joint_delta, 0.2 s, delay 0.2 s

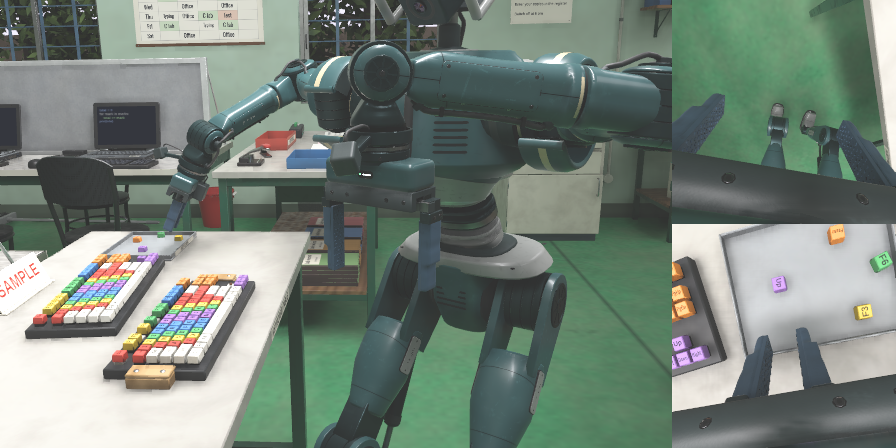R joints 78 130 -100 126 -118 55 -118, 201 -587 869, 25 -34 -91, -82 -58 -1, 25. L joints 97 39 -87 88 -85 98 -130, 509 193 998, 0 0 -100, 0 -100 0, 110. Torso joints 355. Base. Camera 1074 595 1224, -75 -61 -25, -63 78 -2

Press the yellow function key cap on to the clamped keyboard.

R487563456392582390320500 L499500500501499499500500 T502 B500500500
